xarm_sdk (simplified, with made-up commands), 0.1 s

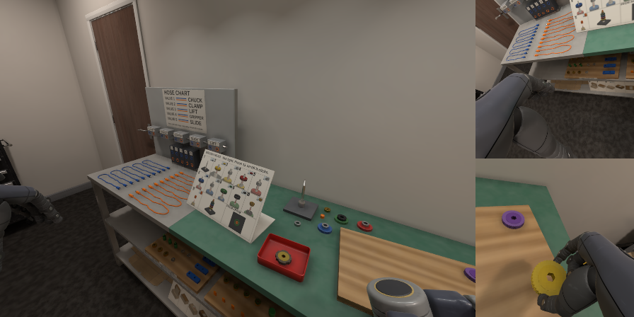R 320 -693 107, 25 6 -97, 21 -98 0, 33, tips 15 13 124, 14 79 125, 6 45 63, -11 43 56, -22 42 51. L 429 341 332, 0 0 -100, -100 0 0, 96, tips 15 12 123, 21 -106 124, 4 -106 125, -13 -107 122, -28 -104 102. Base. Camera 126 -9 594, 93 -9 -37, -9 -100 0
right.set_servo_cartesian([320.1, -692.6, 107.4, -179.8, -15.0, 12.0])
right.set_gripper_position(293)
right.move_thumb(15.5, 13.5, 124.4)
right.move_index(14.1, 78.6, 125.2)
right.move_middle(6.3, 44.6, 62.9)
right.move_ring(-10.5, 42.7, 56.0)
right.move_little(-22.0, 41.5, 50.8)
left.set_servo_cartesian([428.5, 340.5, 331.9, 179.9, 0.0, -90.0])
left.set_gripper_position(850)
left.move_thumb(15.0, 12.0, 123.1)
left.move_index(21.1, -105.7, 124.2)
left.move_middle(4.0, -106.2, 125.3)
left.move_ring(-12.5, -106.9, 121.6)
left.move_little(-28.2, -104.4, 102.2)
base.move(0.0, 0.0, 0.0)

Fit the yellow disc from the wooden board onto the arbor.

right.set_servo_cartesian([319.1, -692.6, 107.8, -179.8, -15.0, 12.0])
right.set_gripper_position(161)
right.move_thumb(16.7, 37.6, 120.2)
right.move_index(17.0, 54.7, 120.4)
right.move_middle(6.3, 44.6, 62.8)
right.move_ring(-10.8, 42.9, 55.7)
right.move_little(-21.6, 41.5, 50.7)
left.set_servo_cartesian([427.3, 340.7, 332.3, 179.9, -0.1, -90.0])
base.move(4.2, -0.3, 0.2)
